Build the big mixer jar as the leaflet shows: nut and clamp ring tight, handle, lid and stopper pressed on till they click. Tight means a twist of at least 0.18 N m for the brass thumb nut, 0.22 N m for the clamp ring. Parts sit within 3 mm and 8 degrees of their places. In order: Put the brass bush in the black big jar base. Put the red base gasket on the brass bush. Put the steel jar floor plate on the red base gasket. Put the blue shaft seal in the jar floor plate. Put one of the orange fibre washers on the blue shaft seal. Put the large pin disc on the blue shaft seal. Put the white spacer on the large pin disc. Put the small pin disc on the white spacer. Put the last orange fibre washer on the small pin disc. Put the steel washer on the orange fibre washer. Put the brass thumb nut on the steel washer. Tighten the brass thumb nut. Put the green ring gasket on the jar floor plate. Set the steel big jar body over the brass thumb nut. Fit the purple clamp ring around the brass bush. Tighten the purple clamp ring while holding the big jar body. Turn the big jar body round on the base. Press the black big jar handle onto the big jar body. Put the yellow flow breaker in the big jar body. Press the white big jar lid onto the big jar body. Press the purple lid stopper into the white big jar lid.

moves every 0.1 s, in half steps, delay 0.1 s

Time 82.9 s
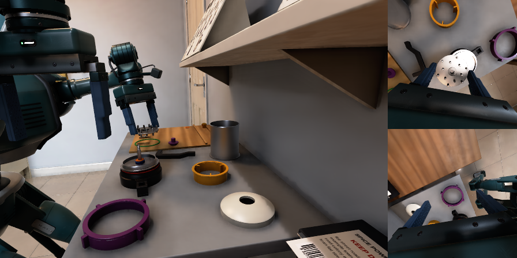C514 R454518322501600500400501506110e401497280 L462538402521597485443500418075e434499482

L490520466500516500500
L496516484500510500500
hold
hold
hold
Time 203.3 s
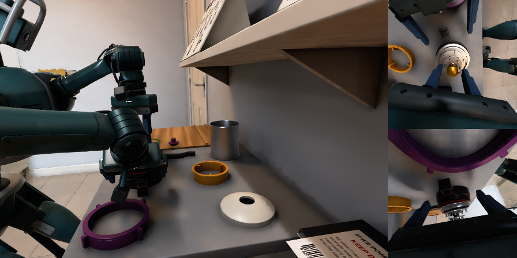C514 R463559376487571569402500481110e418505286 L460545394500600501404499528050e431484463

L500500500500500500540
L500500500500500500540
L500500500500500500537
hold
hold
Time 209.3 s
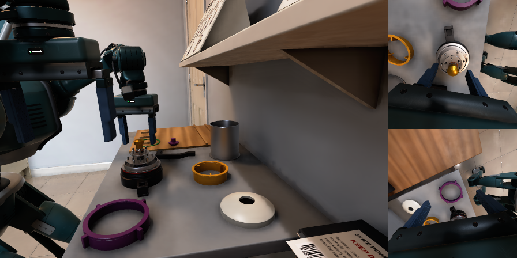C514 R454519324500600504400500504110e402499280 L460545395499600501401499513062e431483463

R498494490e494486502
Re498498500
R500500500
hold
hold
hold
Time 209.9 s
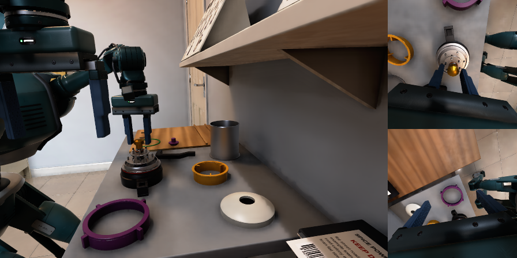C514 R453517322500600500400500505110e401496280 L460545395499600501401499513038e431484463

L500500500500500500462
hold
hold
hold
L502500500500502500500
L502502500500512500500
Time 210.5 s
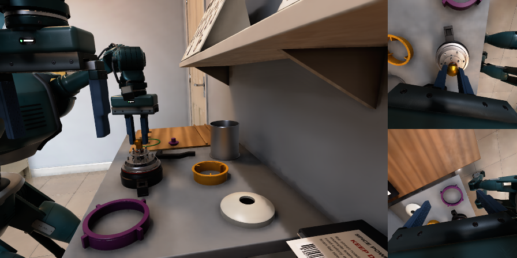C514 R453517322500600500400500505110e401496280 L460545395499600501401499513025e431483463

L502504500500528500500
L502504500500558500500
L502504500500586500500
L500504500500600500500
L500504500500604500500
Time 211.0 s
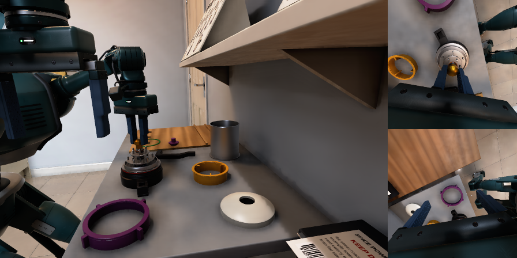C514 R453517322500600500400500505110e401496280 L460545395499600501415499553025e432486464

L500504500500604500500
L500504502500604500500
L500504502500604500500
L498504502500604500500
L498504504502604500500
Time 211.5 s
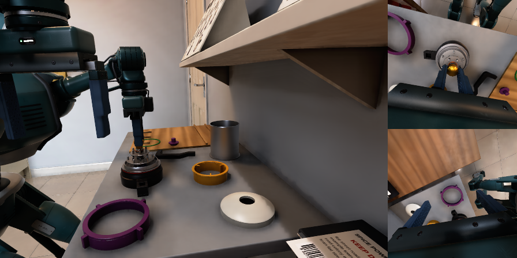C514 R453517322500600500400500505110e401496280 L460545394499600500497500600025e434491464

L500504504502606500500
L500504504502606500500
L498504502500604500500
L500504504500604500500
L500504504502604500500
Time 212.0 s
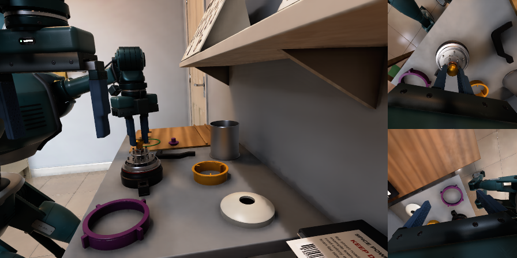C514 R453517322500600500400500505110e401496280 L460545394500600500582500557025e435495465

L500504504502604500500
L502504504502604500500
L502504504502604500500
L502504504502602500500
L504504504500602500500
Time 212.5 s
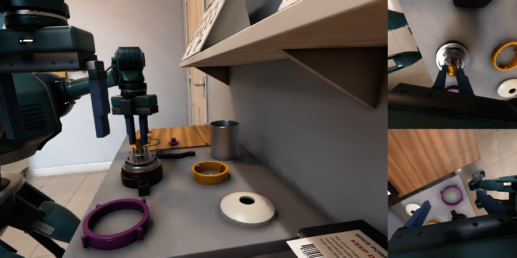C514 R453517322500600500400500505110e401496280 L460545394500600500593501462025e436498465

L504504502500604500500
L504504502500604498500
L504504502500604498500
L504504502500604500500
L504504502500604500500
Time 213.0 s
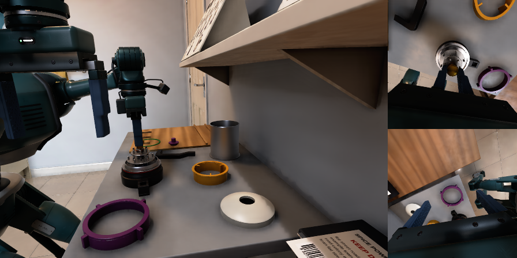C514 R453517322500600500400500505110e401496280 L459545395499600500520500402025e436501465

L504504500500604498500
L504504500500600498500
L502502500500568500500
L502502498500528500500
hold
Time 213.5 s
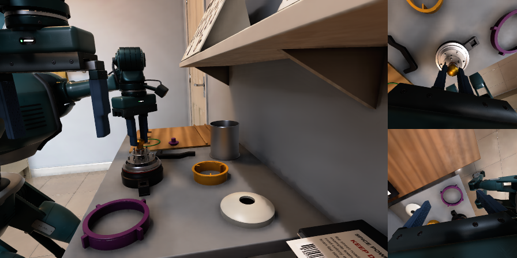C514 R453517322500600500400500505110e401496280 L460545395499600501437500422025e437503465

hold
L500500500
hold
hold
hold
L500500500500500500514
L500500500500500500513
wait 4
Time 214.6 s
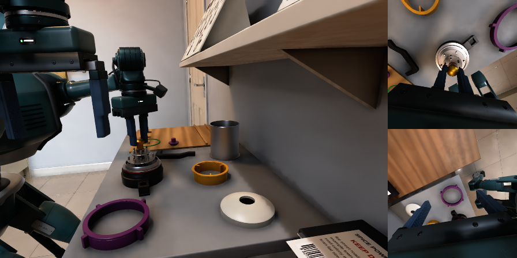C514 R453517322500600500400500505110e401496280 L460545395499600501435500424025e437503465

hold
hold
hold
L502500498500490500500
L502500498500476500500
L500502498500450500500
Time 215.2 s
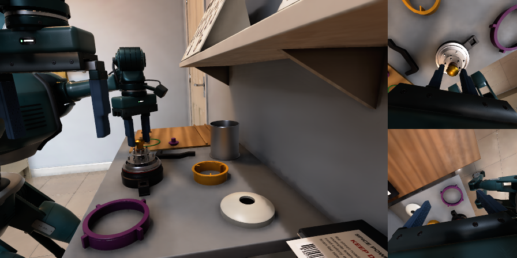C514 R453517322500600500400500505110e401496280 L460545395499600501438500422038e437503465

L500502500500418500500
L500500500500402500500
L500498500500400500500
L500500500500398500500
L500500500500398500500
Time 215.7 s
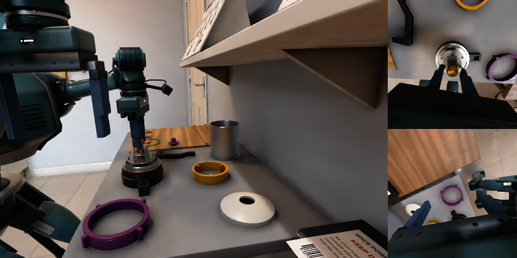C514 R453517322500600500400500505110e401496280 L460545395499600501507501400038e436501464

L500500500500398500500
L500500500500398500500
L500500500500400500500
L500500500500400500500
L500500500500398500500
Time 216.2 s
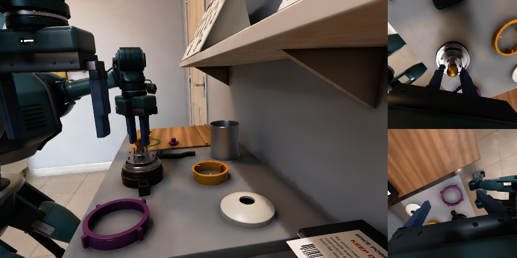C514 R453517322500600500400500505110e401496280 L460545395499600501587501451038e436499465

L500500500500398500500
L500500500500398500500
L500500500500398500500
L500500500500398500500
L500500500500398500500
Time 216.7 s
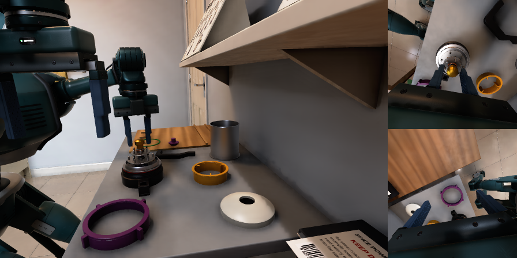C514 R453517322500600500400500505110e401496280 L460545395499600501589500545038e435497465

L500500500500398500500
L500500500500400500500
L500498500500400500500
L500500500502398500500
L500500500500398500500
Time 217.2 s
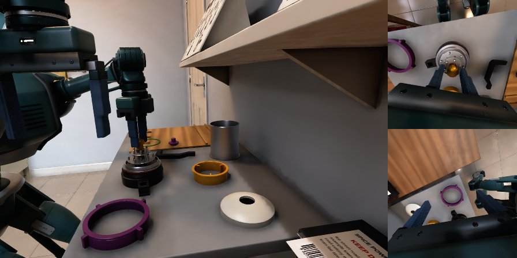C514 R453517322500600500400500505110e401496280 L460545395499600500513500599038e434493465

L500500500500398500500
L500500502500398502500e492478498
L500500500500398500500
L500498498500400500500
L500500498500400500500
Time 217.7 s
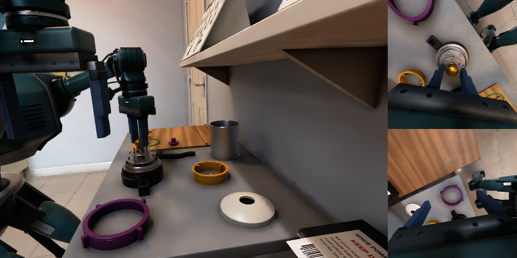C514 R453518322500600500400500505110e401496280 L460545395499600501424499565038e433488464

L500500500500426500500
L500500500500468500500
hold
L500500500500500500462
hold
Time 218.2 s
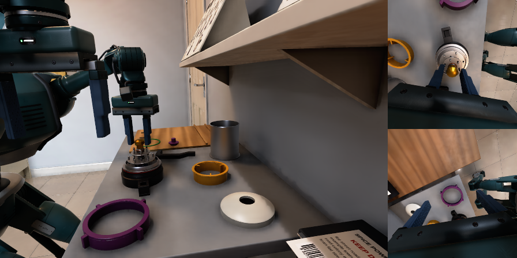C514 R453517322500600500400500505110e401496280 L460545395499600500402499518038e431485463

hold
hold
hold
L500502502500510500500
L500504502500524500500
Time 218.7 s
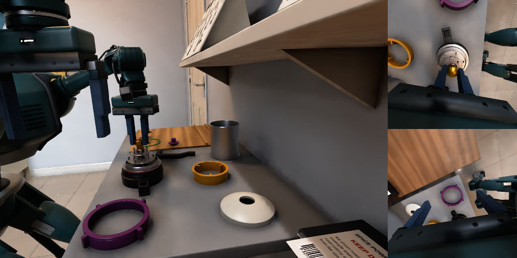C514 R453517322500600500400500505110e401496280 L460545395499600500402499518025e431485463

L500504502500552500500
L500504502500582500500
L500504502500600500500
L500504502500604500500
L500504502502604500500
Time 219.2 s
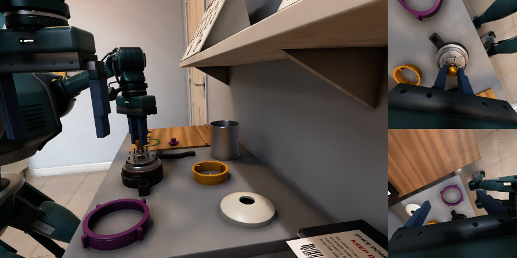C514 R453517322500600500400500505110e401496280 L460545395499600500428499570025e433488464

L500504500500604500500
L500504500500604500500
L500504500500606500500
L500504500500606500500
L500504500500604500500
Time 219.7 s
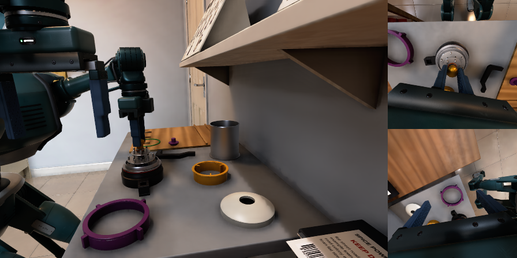C514 R453517322500600500400500505110e401496280 L460545395499600501519499598025e434493465

L500504500500604500500
L500504500500606500500
L500504500500606500500
L500504498500604500500
L500504498500604500500
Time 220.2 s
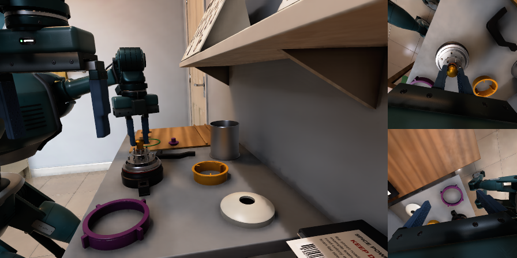C514 R453517322500600500400500505110e401496280 L460545395499600501593500537025e435497465

L500504498500606500500
L500504498500606500500
L498504498500604500500
L498504498500604500500
L498504498500606500500
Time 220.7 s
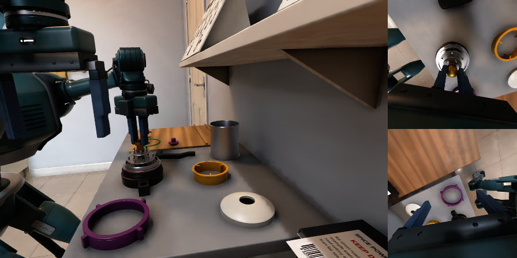C514 R453517322500600500400500505110e401496280 L460545395500600501582501442025e436500465

L498504498500606500500
L498504500500606502500
L498504500500606502500
L498502500500604500500
L498502500500604500500
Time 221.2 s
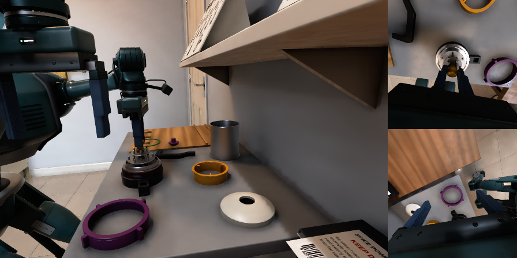C514 R453517322500600500400500505110e401496280 L460545395500600501505501400025e436502465

L498502500500604502500
L498502500500578502500
L498502502500536500500
hold
hold
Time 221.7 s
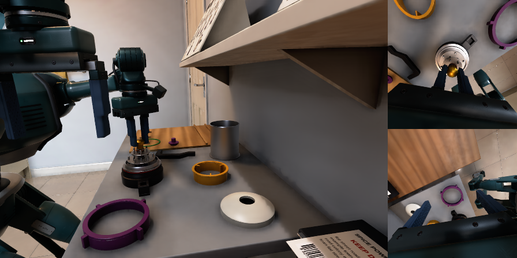C514 R453517322500600500400500505110e401496280 L460545394500600500430500429025e437503464

L500500500
hold
hold
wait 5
L500500500500500500515
L500500500500500500513
